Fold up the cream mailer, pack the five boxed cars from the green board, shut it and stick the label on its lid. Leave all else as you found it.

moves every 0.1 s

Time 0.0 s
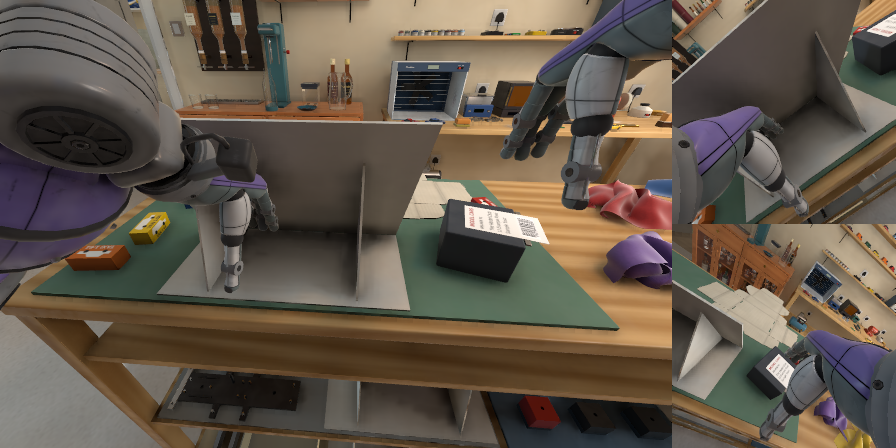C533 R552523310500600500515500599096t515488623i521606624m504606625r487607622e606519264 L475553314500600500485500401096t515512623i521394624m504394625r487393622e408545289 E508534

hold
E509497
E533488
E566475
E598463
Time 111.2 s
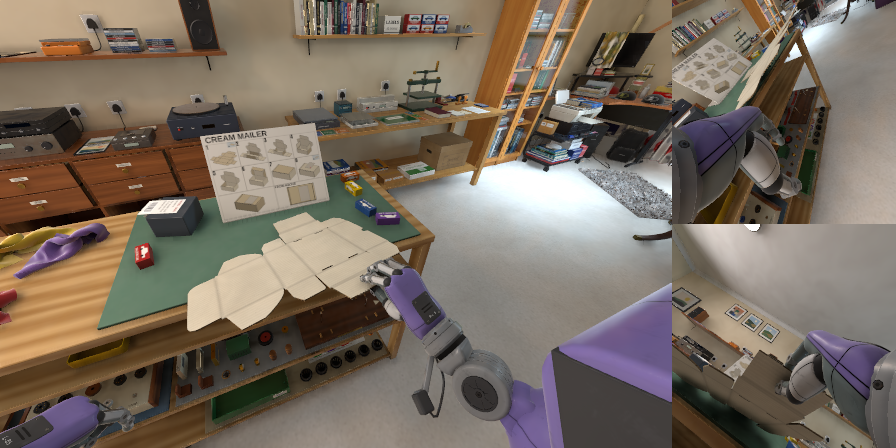C537 R517594328449542575471409531000t515539623i521550625m504550626r487550621e601590232 L415624272500600500456500410038t515490624i515417625m506456575r490460566e382522205 E478538

R486524489502506500500m502486491
R483528487502507501500
R482527487502507501500
R482527488501507500500
R482527489500506500500
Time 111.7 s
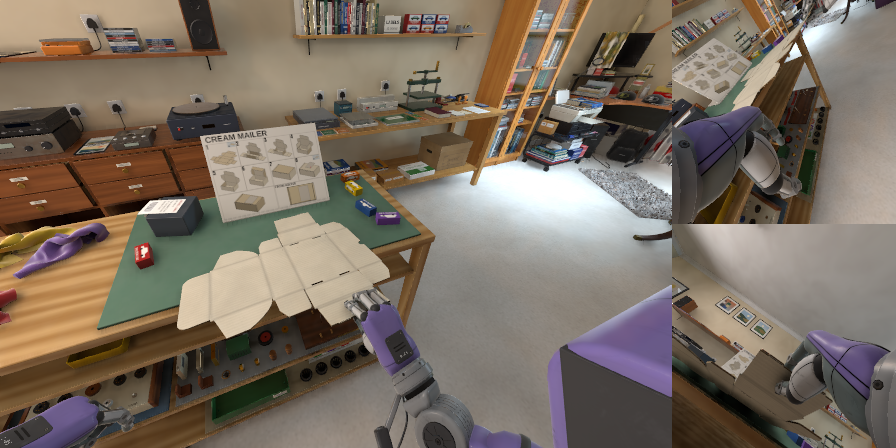C537 R509607322458538582476408531000t515539623i521550625m503549625r487550621e589598226 L416623272500600500456500410038t515490624i515417625m506456575r490460566e382522205 E478538

R483525490500506499500
R484524492500505499500
R485522494500505499500
R486520495500504499500
R487518496500503499500
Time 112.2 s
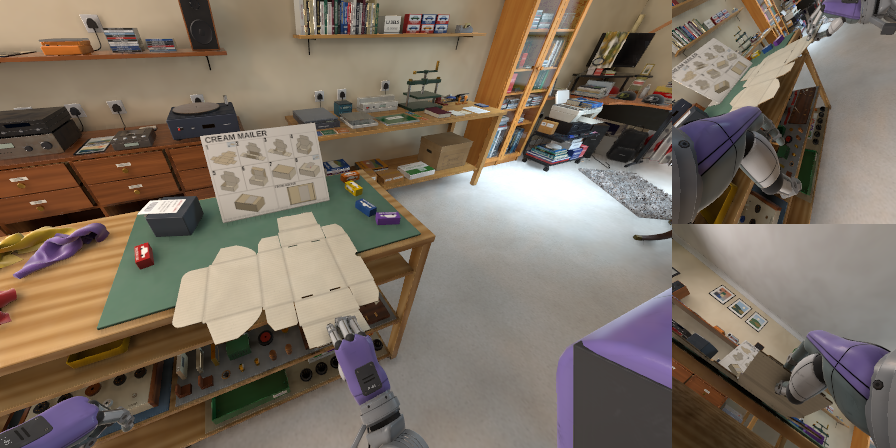C537 R501620318467538586478408532000t515539624i521550625m503549625r488549621e577603222 L416623272500600500456500410038t515490624i515417625m506456575r490460566e382522205 E478538

R489517497500503499500
R491516498499503499500t503538478m502486490r500499500
R492515498499503499500
R494509499
Rm501488493
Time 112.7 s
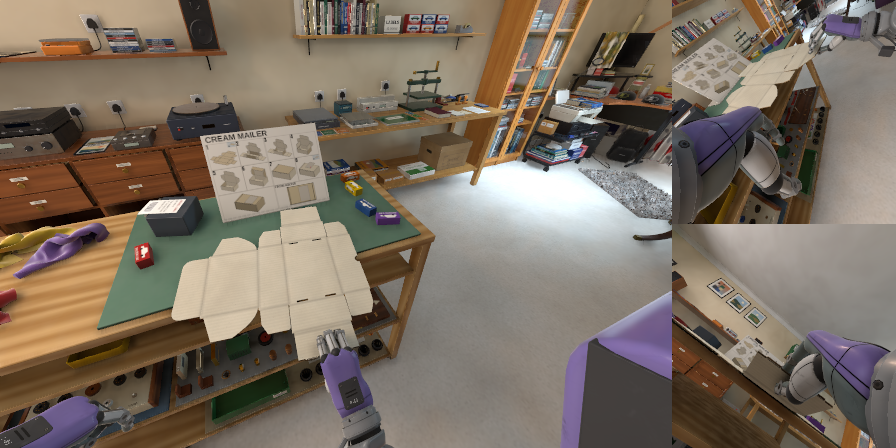C537 R496628317472538588479408533000t515538624i521550625m505549624r487548621e570606223 L416623272500600500456500410038t515490624i515417625m506456575r490460566e382522205 E478538

hold
hold
Rm503486491
R501500500500500500500 E502501
E517501
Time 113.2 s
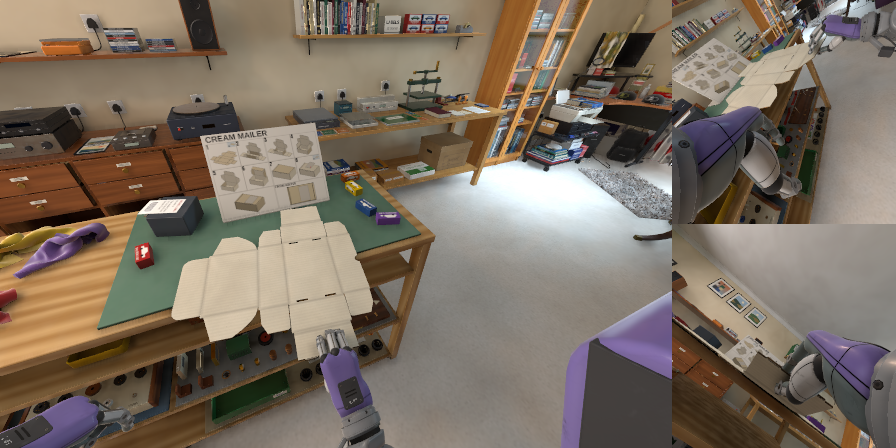C537 R496628317472538588479408533000t515538624i521550625m503549625r487548621e570606223 L416623272500600500456500410038t515490624i515417625m506456575r490460566e382522205 E478538

R500500500 E540500
Rm502487492 E556500
E552500
hold
hold
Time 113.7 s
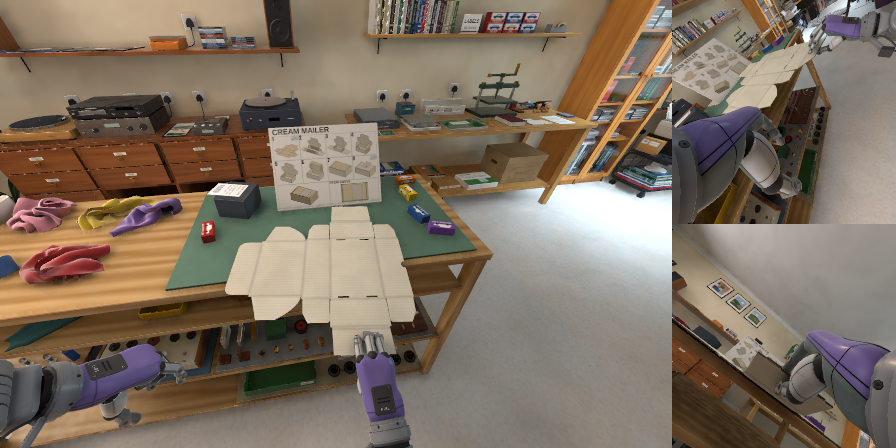C537 R516628316492538592487408537000t515538624i521550625m503549625r487548621e567605207 L428623291500600500437500422038t515490624i515417625m506456575r490460566e379522233 E491538

hold
hold
hold
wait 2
R498496504500501500500
R495491508
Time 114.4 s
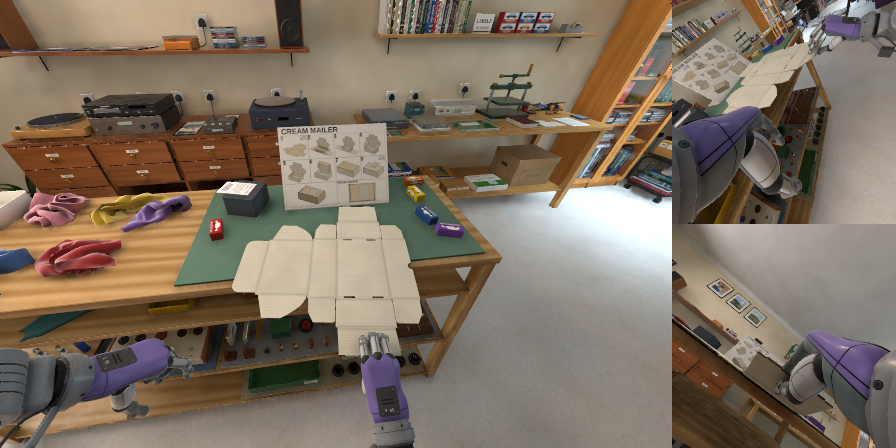C537 R517627316494538592488408537000t515538624i521550625m503549625r487548621e565606207 L429623292500600500436500423038t515490624i515417625m506456575r490460566e380522235 E492538

R492491511499502500500
R492494511499502500500
R492496510500502500500
R494497509
R497499505
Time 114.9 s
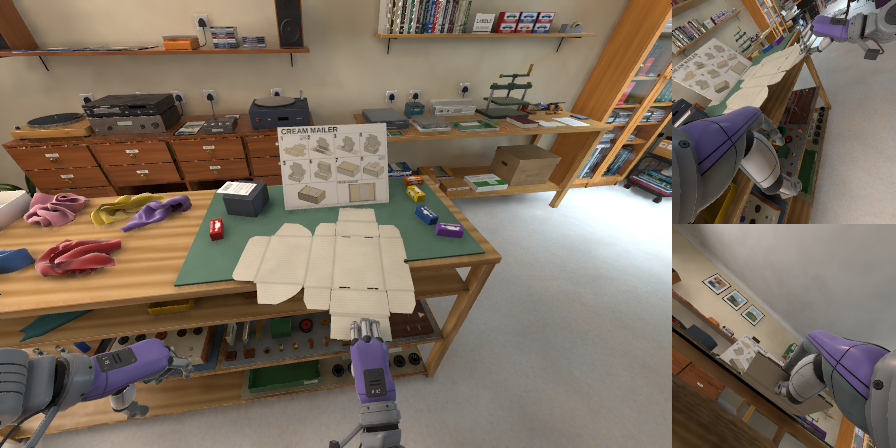C537 R514624321497538592490408538000t515538624i521550625m503549625r487548621e559607209 L429623292500600500436500423038t515490624i515417625m506456575r490460566e380522235 E492538

hold
hold
Rt500530486i498478489m502489494 L495501499500494495500
Rt500511496i499492497m501496498e504500503 L491502498500489491500
R499499500t500499500i500501500m500501500r500501500e513501509 L494501498500492493500
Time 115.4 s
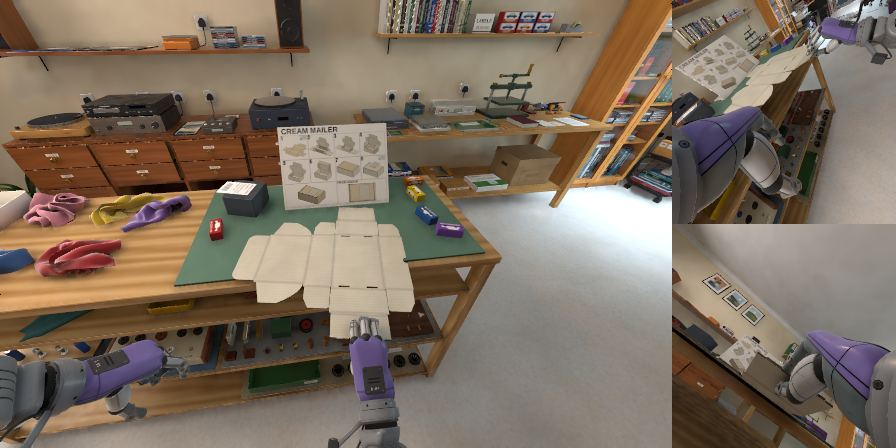C537 R513624322497538592490408538000t515537624i521550625m503549625r487548621e559608209 L427624292507600500442504418038t515490624i515417625m506456575r490460566e379523231 E492538

Rr500502500e521501516 L498500499500497497500
Rt500500499i500502500m500502500r500503500e525500520
Rt500499499i500503500m500503500r500503500e526499524
Rt500496500i500508500m499508500r500507500e525498526
Rt500490500i500513500m500514500r500509500e523497528
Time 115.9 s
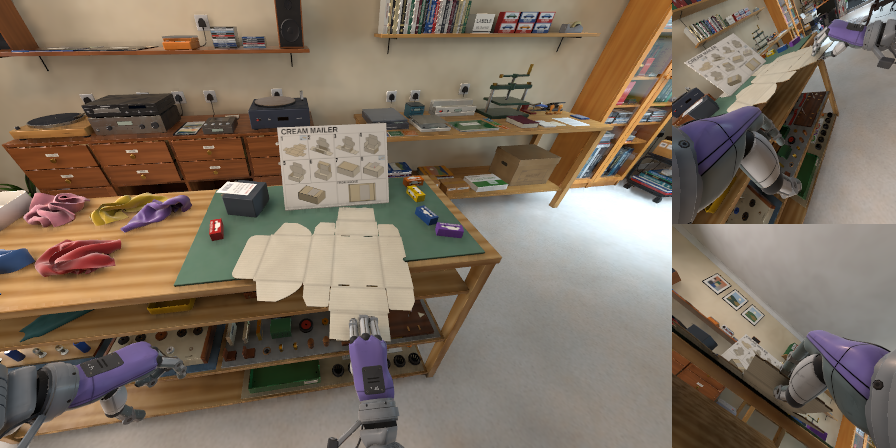C537 R513623322497538592490408538006t515533624i521555625m503554625r487553621e572607221 L427624291509600500445506417038t515490624i515417625m506456575r490460566e378523230 E492538

Rt500486500i500516500m500517500r500513500e522496530
Rt500484500i500517500m501518500r500515501e520495531
Rt500486500i500516500m501516500r500517501e517493533
R500500500r500513501e514492534
Rr500510500e511491533
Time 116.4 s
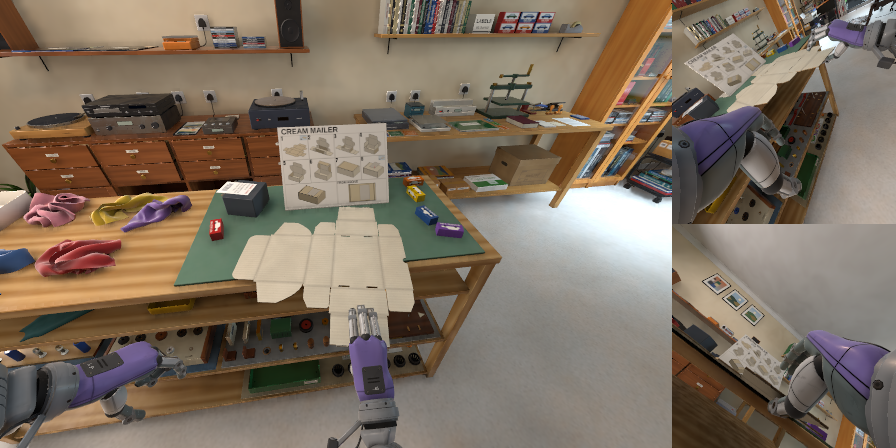C537 R513623322497538592490408538051t515513624i521579625m504579625r487576622e583604238 L427624291509600501445506417038t515490624i515417625m506456575r490460566e378523230 E492538

Rt500500501e509491533 L500501500
R500500500t500501500e506491529 L499501500500498499500
R500502500e502495515 L495502498500493494500
R500503500t500501500e499499505 L492502497501488489500
R500504500 L492502497501486487500
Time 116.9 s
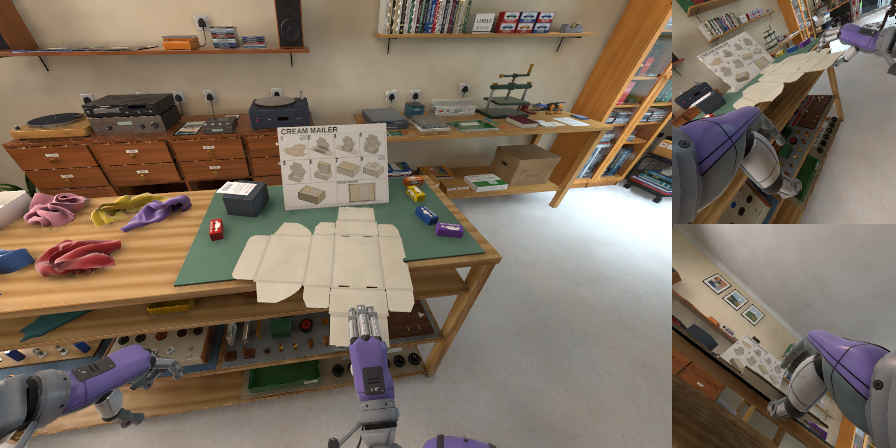C537 R513624322497538592490408538052t515513624i521580625m504580625r487581621e585601249 L425624291518598502454510412038t515490624i515417625m506456575r490460566e378526226 E492538

R500503496 L492503497501486487500
R499501486 L494503497501487487500
R499500476 L495503497501487487500
R499499472 L495503497502487486500
R501495475499499500500 L496504497502488487500
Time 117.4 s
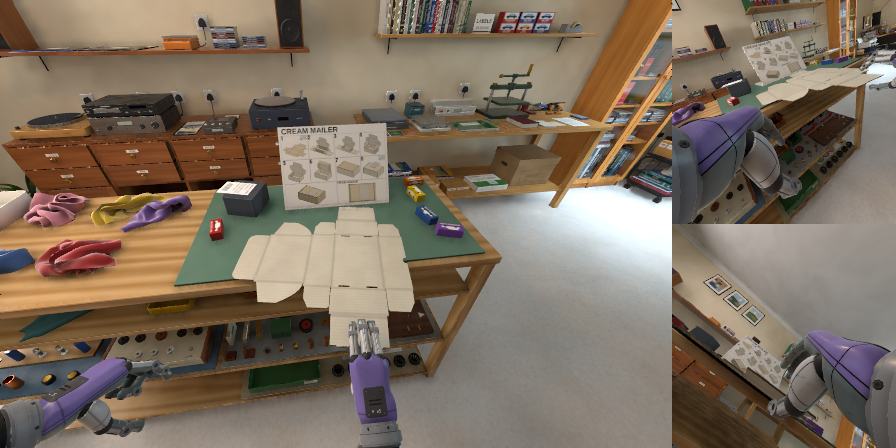C537 R513625313497538592490408538052t515513624i521580625m504580625r487581621e586601245 L423625290540591512481521404038t515490624i515417625m506456575r490460566e377533217 E492538

R507487479496495502500 L496505497502488486500
R513478486494491504500e534478501 L498504498502488486500
R518473494492488505500 L499504497502488486500
R519470501490487505500 L500504498502488486500
R515473507490486505500 L500505498502488486500
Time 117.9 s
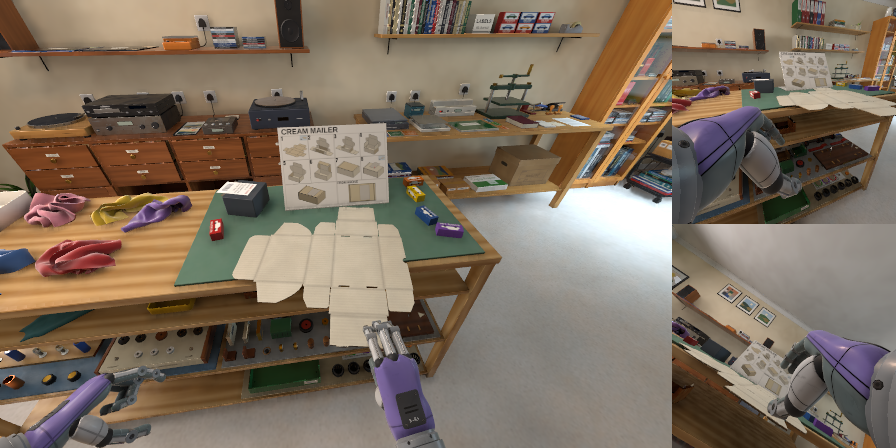C537 R520613307479550584488413548052t515513624i521580625m504580625r487581621e604588245 L422627289559577526510525404038t515490624i515417625m506456575r490460566e379545205 E492538

R509477514490486505500 L501505498503489486500
R501484524490487505500 L502505498503489485500
R493490533490487506500 L504505498503489485500
R487496541490486506500 L504506498503489485500
R483499544490486505500 L505506498504490485500
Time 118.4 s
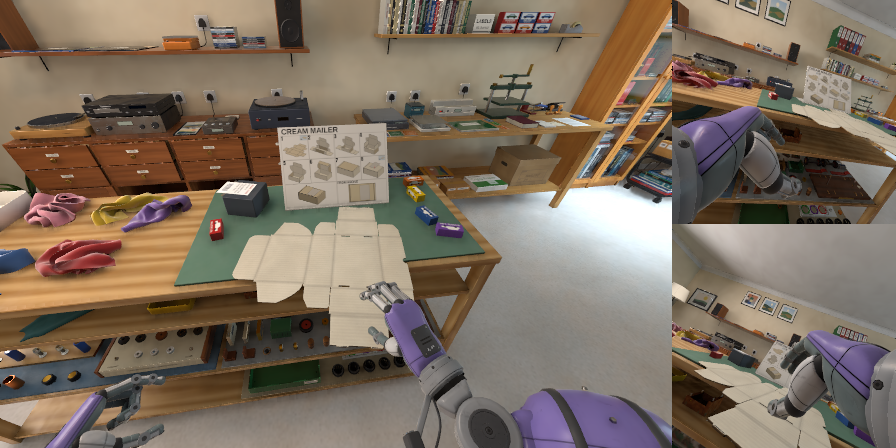C537 R518606321453561564482422560052t515513624i521581625m504580625r487581621e613574255 L424629288570556544537524410038t515490624i515417625m506456575r490460566e384558196 E492538

R482499546490486505500 L506506498504490485500
R481499548489486506500 L508506498503490485500
R482500547489487505500 L509506499503491485500
R482500546490487505500 L510505499504491484500
R481499547491486505500 L512506499504491484500
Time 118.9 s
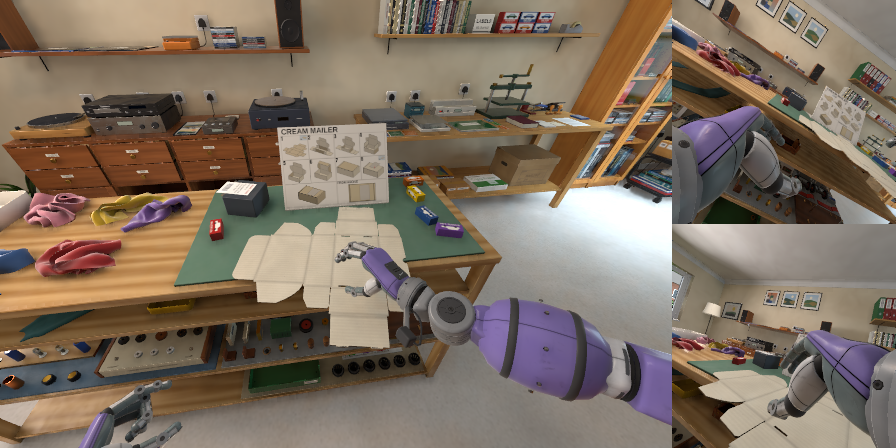C537 R506606345433565536472433569052t515513624i521581625m504580625r487581621e605575269 L429632288574531560559515420038t515490624i515417625m506456575r490460566e393571190 E492538

R483500542491488504500 L513505499504492484500
R491503523494494502500 L514505499504492484500
L516505500505492484500
R501501500 L518505499505492484500
L519505499504493484500
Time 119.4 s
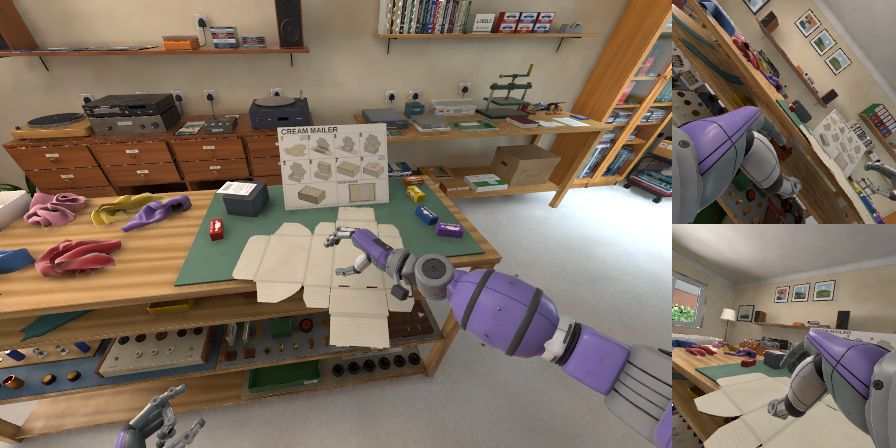C537 R502606355427565523466438571052t515513624i521581625m504580625r487581621e595580275 L437633288568502573573501431038t515490624i515417625m506456575r490460566e405585188 E492538

L521504501504494484500
L523503501505494483500
L525503500506494483500
L522502500505495485500
L512500501
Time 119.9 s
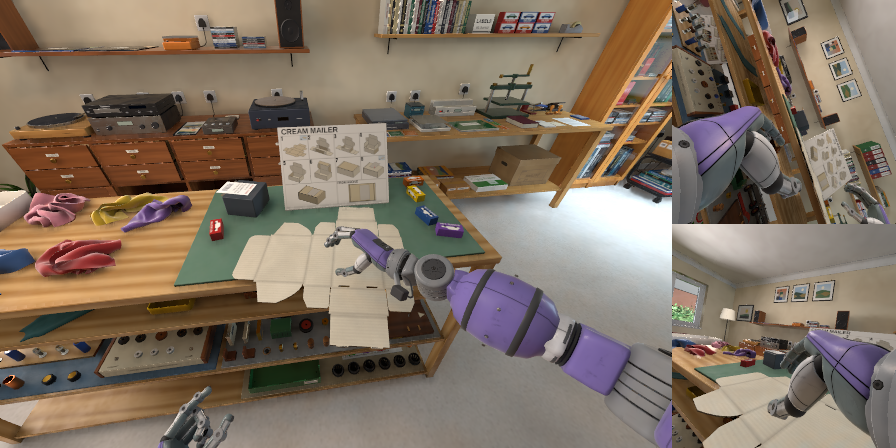C537 R502606355428565523467438571052t515513624i521581625m504580625r487581621e595580275 L449634289556475579578484439038t515490624i515417625m506456575r490460566e419596188 E492538

L503500500500499498500
hold
hold
B501499500
B505495500
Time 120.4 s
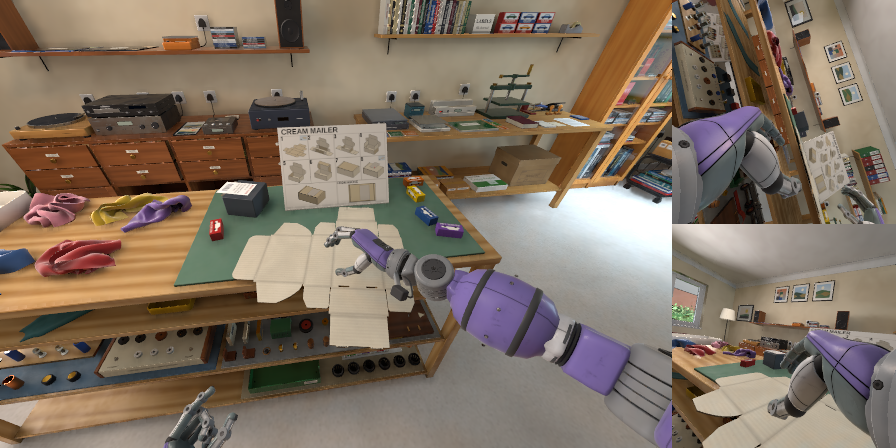C537 R502606355428565523467438571052t515513624i521581625m504580625r487581621e595580275 L450634289555474579578482440038t515490624i515417625m506456575r490460566e420596188 E492538

B511488500
B517481501
L502501502 B522475501
B526472501
B528469501
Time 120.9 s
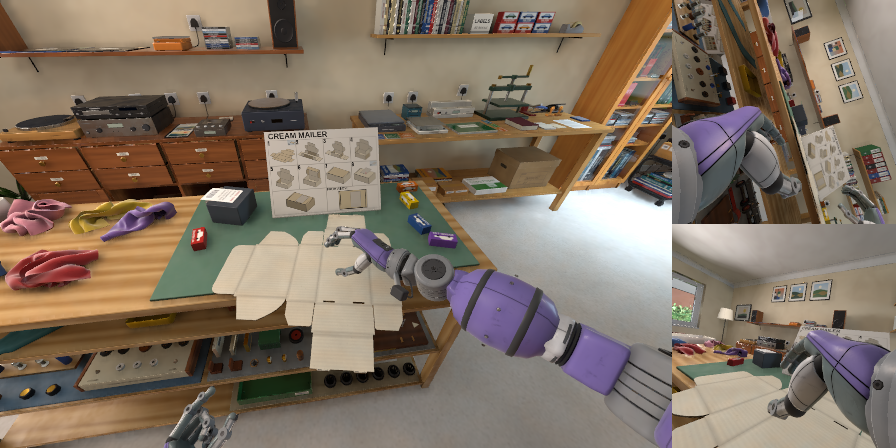C537 R502606355428565523467438571052t515513624i521581625m504580625r487581621e594580273 L450634289555474579578482440038t515490624i515417625m506456575r490460566e418596186 E492538

B529468501
B529468501
B527471501
B522476501
B516482501
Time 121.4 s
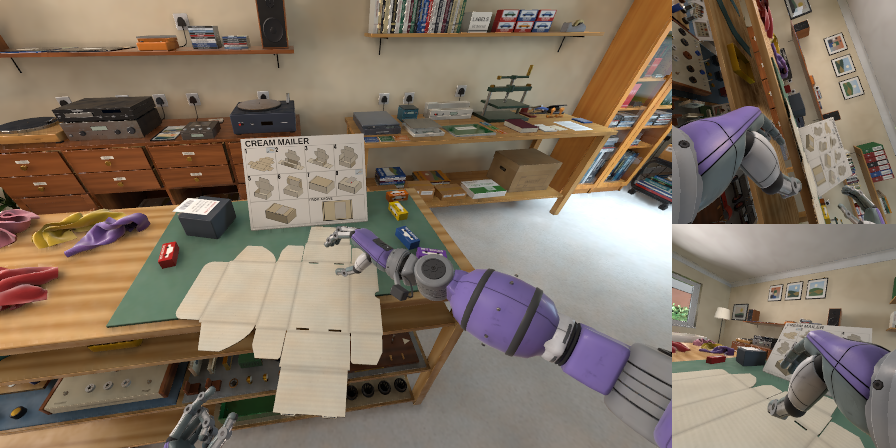C538 R502606355428565523467438571052t515513624i521581625m504580625r487581621e594580273 L450634289555474579578482440038t515490624i515417625m506456575r490460566e419596186 E492538

B510489501
hold
hold
hold
hold
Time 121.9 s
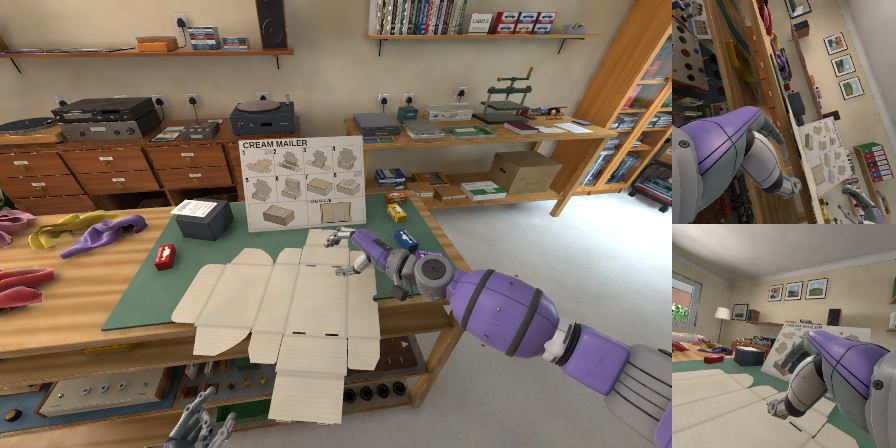C537 R502606355428565523467438571052t515513624i521581625m504580625r487581621e595580275 L450634289555474579578482440038t515490624i515417625m506456575r490460566e420596188 E492538

hold
E501500
E513500
E528500
E535500
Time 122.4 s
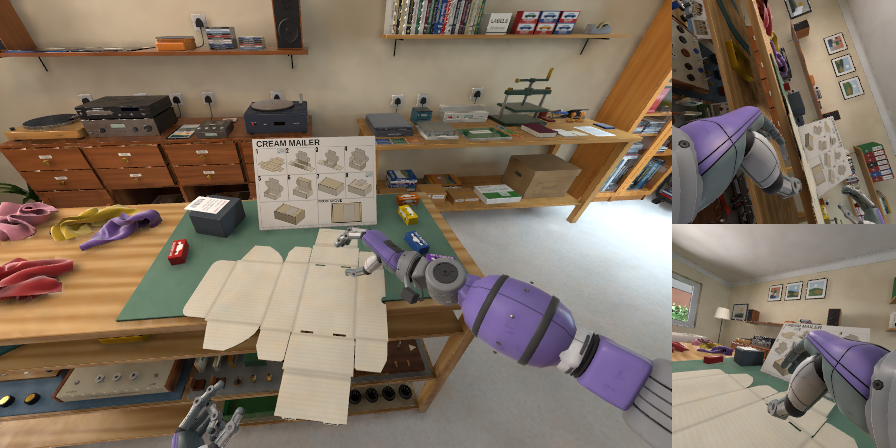C537 R510606355429565528471438573052t515513624i521581625m504580625r487581621e598580268 L454634292560474575574482435038t515490624i515417625m506456575r490460566e417596194 E496538

E527500
hold
hold
hold
hold
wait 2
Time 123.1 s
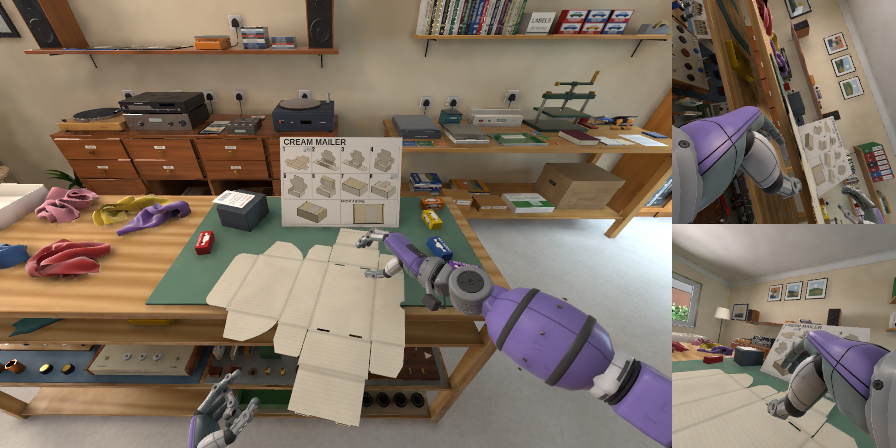C537 R520606354432565533477438575052t515513624i521581625m504580625r487581621e601580261 L459634296566474571569482430038t515490624i515417625m506456575r490460566e415596200 E500538

R500513501t500503500i500497500m500497500r500497500 L497502509500492503500t500498500i500503500
R501527503t500509500i500491500m500492500r500491500 L493504518501485506500t500492500i500509500
R501532503500500501500t500512500i500488500m500489500r500488500 L493505522501482507500t500489500i500512500
R502527503t500511500i500488500m500489500r500488500 L494504524501483507500t500489500i500512500
R501524501t500511500i500488500m500489500r500488500 L498502530501487505500t500490500i500512500
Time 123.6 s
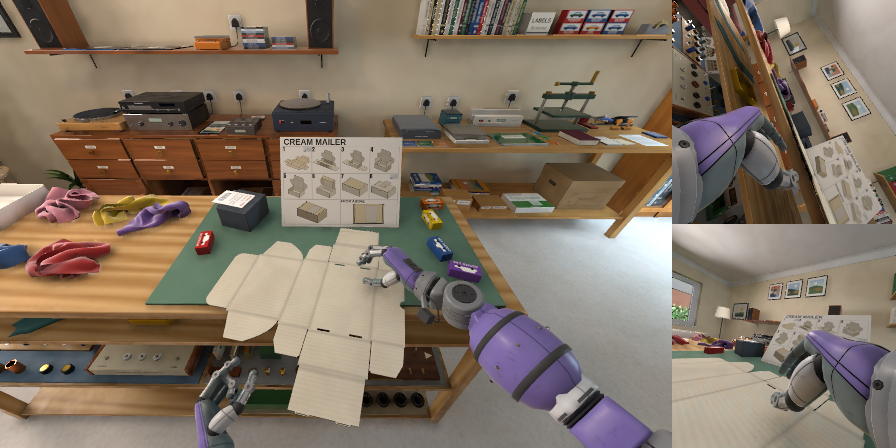C537 R520619355431564533477438575027t515526625i521567625m504568625r487567622e590592256 L455636307547479585586492450020t515478624i515430626m506457575r490460566e428603201 E500538

R500519500t500510500i500490500m500489500r500493500 L502501535500492503500t500490500i501513500
R500514500t500504500i500495500m500496500r500495500 L504499532500496501500t500490500i500506500
R500511500t500504500i500497500m500496500r500497500 L504498525t500496500
R499508500t501509497i500494498m500498499 L503498520t501490497i502513496m500500498r500500499
R500508500t501518493i500488496m500494498 L503499517t500499500i500503500m500500499r501500500
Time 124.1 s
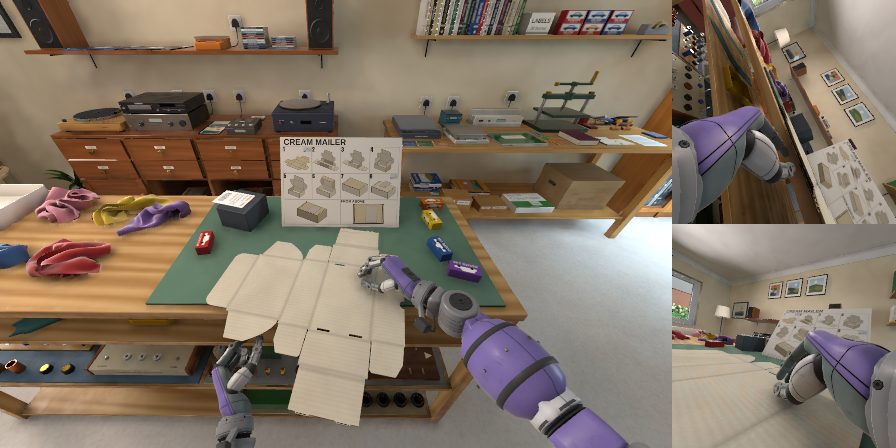C537 R520626355431564533477437575002t517540622i521556624m504559624r487560622e584597255 L457635322543479588589493455000t516465623i517445624m506456574r490460566e436608212 E500538

R500507501t502525488i499483493m500492496r500499500 L503499516t500495499i501504499
R500506500t501516493i499490496m500494498r500497499 L503499515t502482493i503515493m500500498r500500498
R500506500t501508497i500493497m500499500r500498499 L502499510t499500500i500499500m500500501r499500500
Rt500488504i501504501m500505503r500499500 Lt500493498i500507498m500500499r500500499
Lt499505502i497493502m500500502r500500501
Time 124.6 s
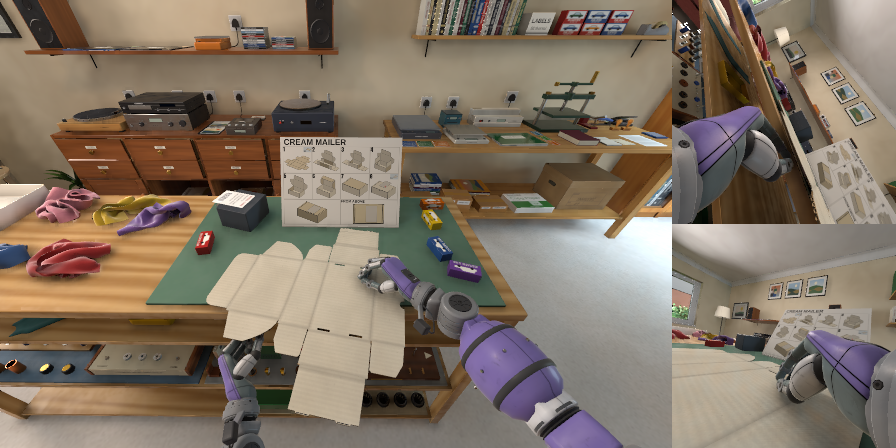C537 R520626356431564534477437574000t516543622i521556624m504556624r488560621e583597255 L458635327543479588589493455000t515460622i517449623m506456573r490460565e438609216 E500538

Rm500504502r499498501 Lm500500501r500500501
Rt499491503
R500507500t499490503 L500496501t500502501
R500509500t499489503 L500492502500500501500
R500510500t499487504 L499488504501501505500
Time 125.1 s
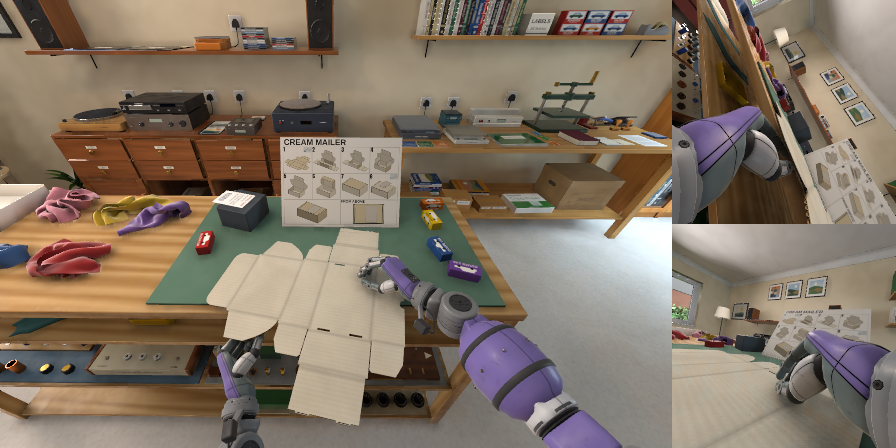C537 R520626356431564534477436574001t516542622i521558625m504558625r488559622e583598255 L458632327544479588589495455001t515465624i516442625m506456574r490460566e438609215 E500538

Rt499486504 L497485507502502509500
Rt499484504r499498500 L496482510504502512500
Rt498483504 L498478513505503513500
Rt498481504 L504472516506504516500
Rt497480504 L509468516507505519500t502500500
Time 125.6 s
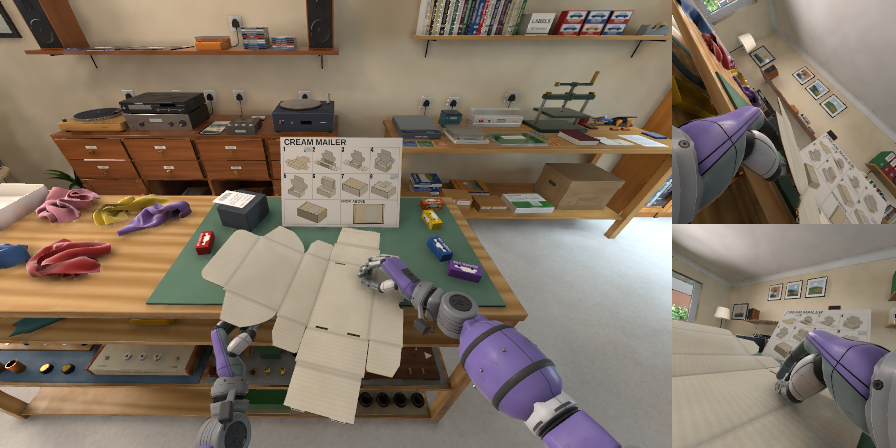C537 R520626356431564534478436574001t517542622i521558625m504558625r487559622e583598255 L458620333553485583584522450000t513465624i516442625m506456574r490460566e432608218 E500538

Rt497479504 L514467513508505519500t503500500
Rt496477504 L519470509508506516500
Rt496476504 L525473507508507515500t504500500
Rt496475504r500498500 L528477505507506514500
Rt496474504 L532481503507506512500t505501501
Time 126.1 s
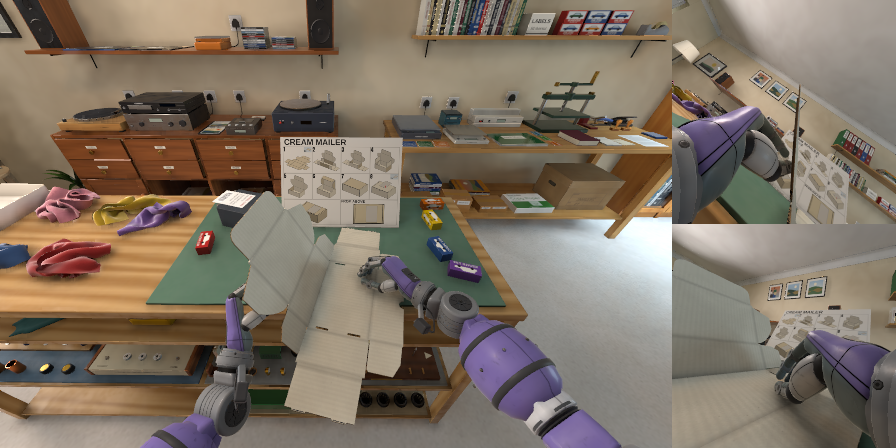C537 R520626356431563534478436574003t517541623i521558625m504558625r487559622e583598255 L471606336566491575567553447000t514463624i516442625m506456574r490460566e428607223 E500538

Rt495473504 L534487501507506510500t504502501
Rt495472504 L535492500507508509500t503503501
Rt494471504 L535496500508510509500t502504501
Rt494470504r500499499 L532499499509512510500t501504501
L529502498508514509500t500504501
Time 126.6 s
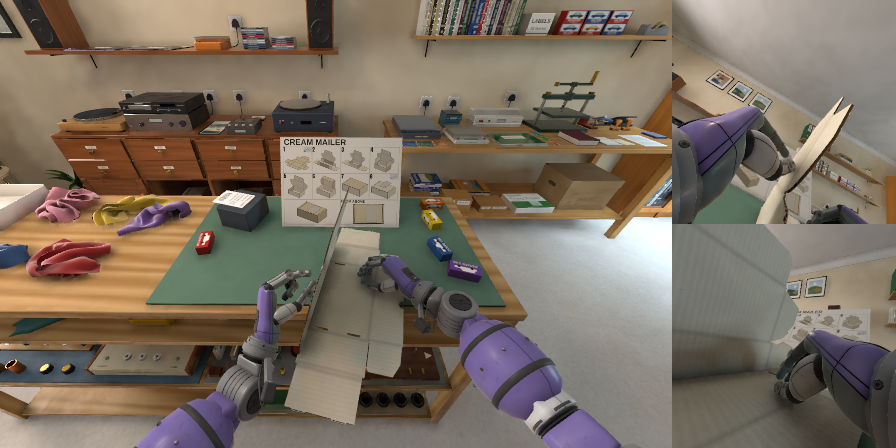C537 R520626356431563534478436574003t517540623i521558625m504558625r487558622e582598255 L490603335579494561546571447000t517464624i516442625m506456574r490460566e427606233 E500538

R499511498t493469504 L526505498504513506500
Rt492468503 L524508498500510503500t499504501
Rt492467503 L522510498498508502500
Rt491466502r500501500 L516509499497505501500
Rt490465502 L497499501500499500500
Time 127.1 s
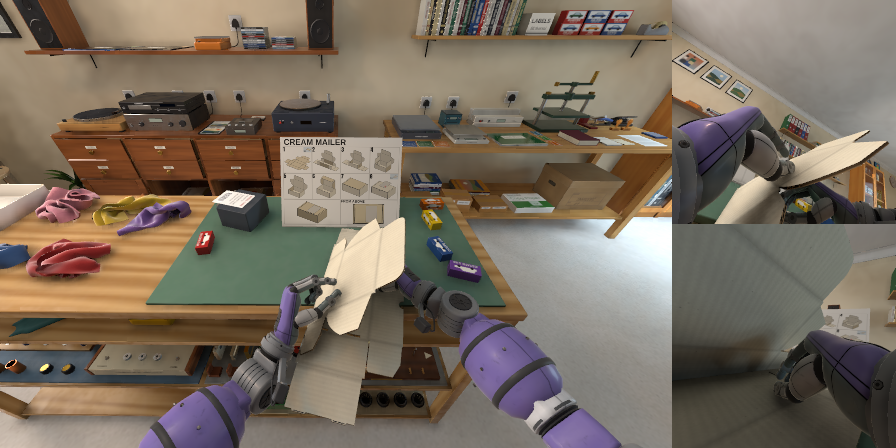C537 R520626356430563534478436574004t518540623i521558625m504558625r487558621e583598255 L501606333588498548535573441001t516465625i516442625m506456574r490460566e427604241 E500538

L477490504503493499500t499503500e492498493
Rt490465502 L466489505498486495500e496502481
Rt490464502 L463494505492482491500e506508469
Rt489465502 L463500504491484490500t499501500e508507470
L464503503492488490500e506504476
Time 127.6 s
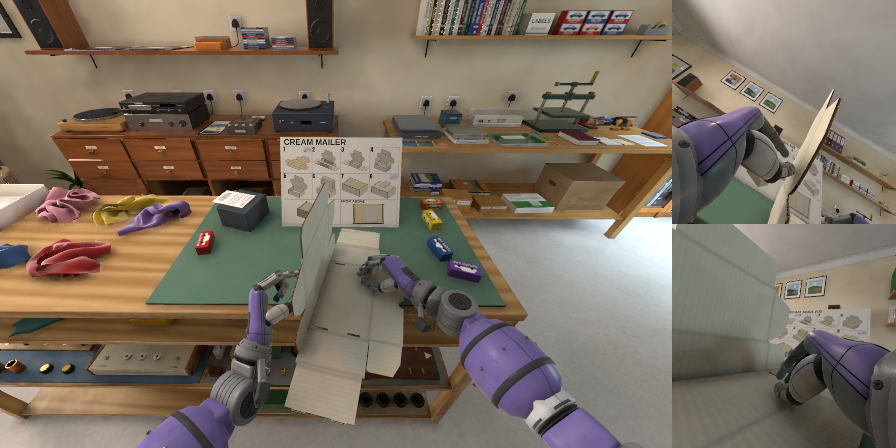C537 R520625357430563534478436574005t516538623i521558625m504558625r487559621e582598255 L481603336572493569557563447003t515467624i516442625m506456574r490460566e426606230 E500538

L478503502495494493500
L493502501t500499500
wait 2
Lt501499501
Rt489466503
L500500502t501499500
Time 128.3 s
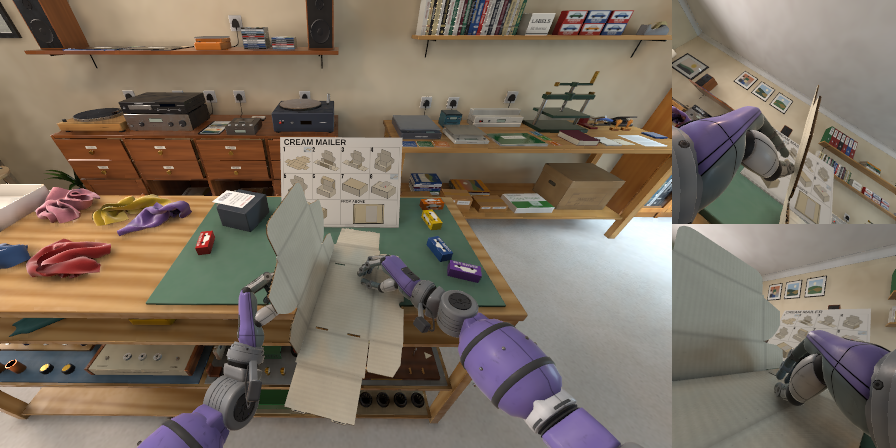C537 R520625356430563534478436574005t516538623i521558625m504558625r487559621e583597255 L477603336569492572561559447001t514465625i516442625m506456574r490460566e427606227 E500538

Lt501499500
hold
Rt489465501 Lt501500500
hold
R499512498 L500501502
R500507498 L497502502499499499500
R500502498t489466502e508496500 L494503503
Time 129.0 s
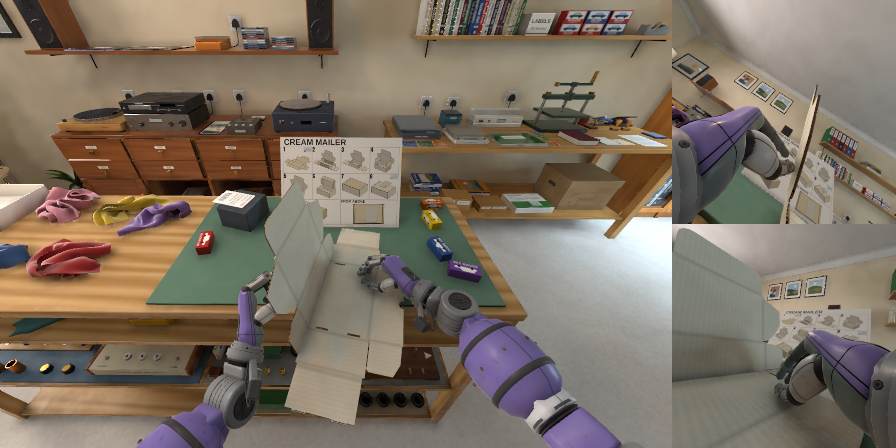C537 R520625356430564534478437574006t515537623i521558625m504558625r487559621e583597255 L476604337569492572562558447000t515464625i516442625m506456574r490460566e427606227 E500538

R501497497 L493503503499499499500
R503492495 L493502503499500498500t500501500
R510483488502498501500t493475501 L493503502498500498500
R517478481506495503500t495483500 L493503502
R520483477510493505500t499497500 L492504502499499498500
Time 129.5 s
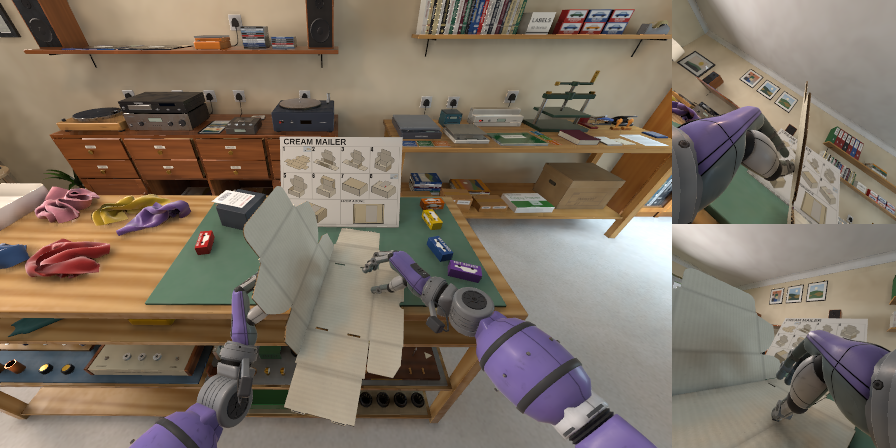C537 R524617351429561534476434571036t506508626i521558625m504558625r487559621e590595251 L472605338568492573564555446001t515465625i516442625m506456574r490460566e425606227 E500538

R521492476513491506500t507521500 L490505502498499498500
R521499475514490507500t508526499 L489507501498499497500
R520499476514490507500t507521498e494507488 L488508499498498497500
R521499476513490507500t503511498e497503493 L487510498498498497500
R521499476513490507500e498502497 L486511497498498496500
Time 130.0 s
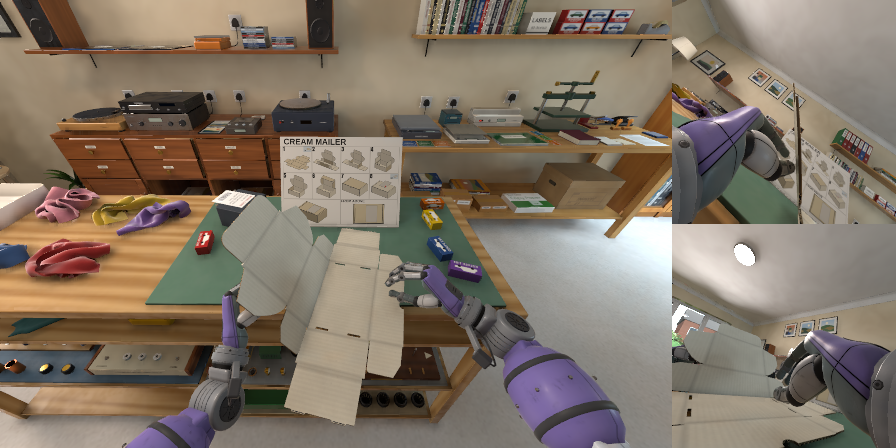C537 R535613338417544534475416548010t514533625i521558625m504558625r487559621e587600242 L466608338566491575568550446001t515465625i516442625m506456574r490460566e424605226 E500538

R520500476514490507500e498501500 L485511497498498496500
R518500479512491506500e496501503 L487510497498498497500
R512499486508494504500e495501504 L492506498498499498500
L498503499499500499500
hold
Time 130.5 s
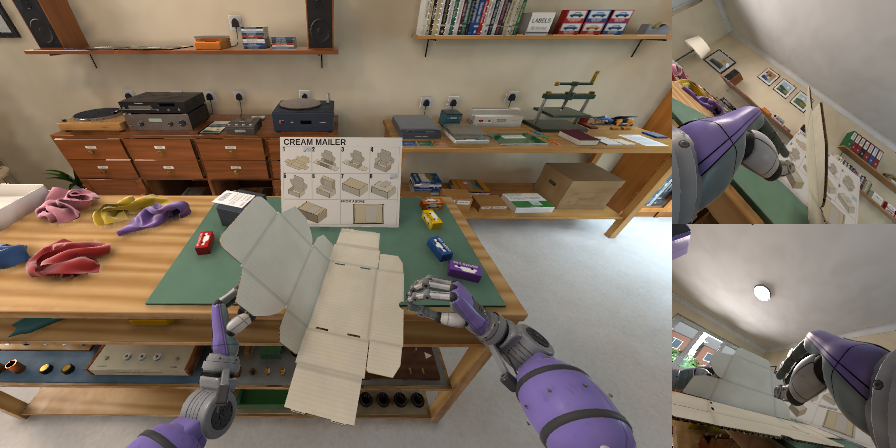C537 R542613329410531530478407529008t515535624i521558625m504558625r487559621e585601242 L460612337564490576571545446001t515465625i516442625m506456574r490460566e423605224 E500538

hold
hold
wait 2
R499501500
L500500499
hold
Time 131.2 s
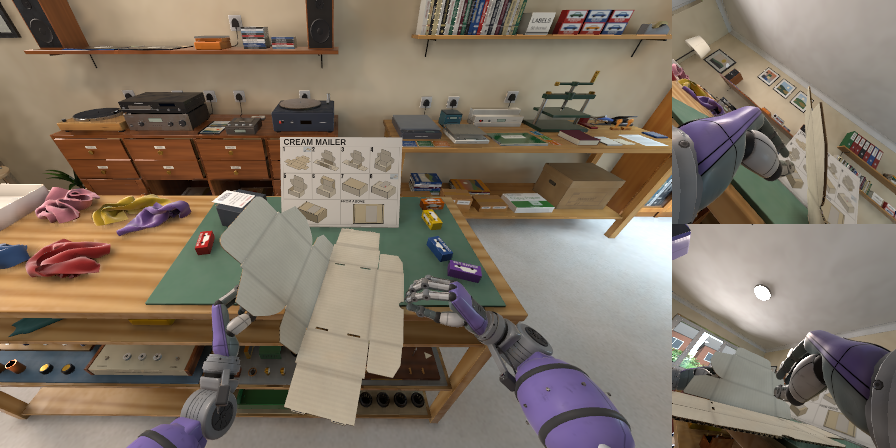C537 R542613329410531530478407529008t515535624i521558625m504558625r487559621e585601242 L461612336564490576572545446001t515465625i516442625m506456574r490460566e423605224 E500538

hold
hold
R510512489505496503500t500494500i500506500m500506500r500507500 L494495500497499510500
R518525481510493505500t500488500i500512500m500512500r500511500e489500518 L488490501493498519500
R510533486508494504500t500483500i500516500m500516500r500511500e483499528 L485488500492498522500
R496536494505496502500m500512500r500512500 L486487500492498522500
